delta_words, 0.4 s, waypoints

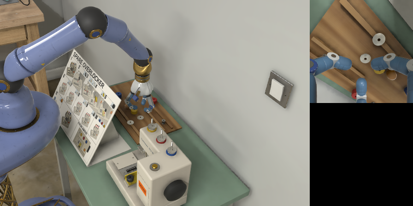R -19 951 1204, 0 100 0, -71 0 71, 35, tips 0 -25 133, 22 13 133, -22 13 133. Base. Camera 1037, 2 61 79, 100 -4 0

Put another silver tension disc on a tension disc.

R left 4 down 53 away 26 ccw 5 close 1t500499500i500500500m500499500
